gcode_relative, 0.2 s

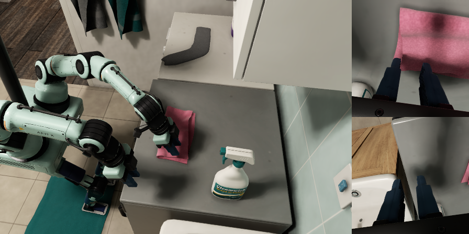R 408 -296 133, 29 -1 -96, 1 100 -1, 22. L 514 -120 51, 39 -1 -92, 3 100 0, 31. Camera 577 -624 872, -8 62 -78, 99 13 1

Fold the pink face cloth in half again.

T2 G91 G1 X-0.3 Y2.7 Z-14.1 A-0.1 B0.5 C-0.5 S30.8
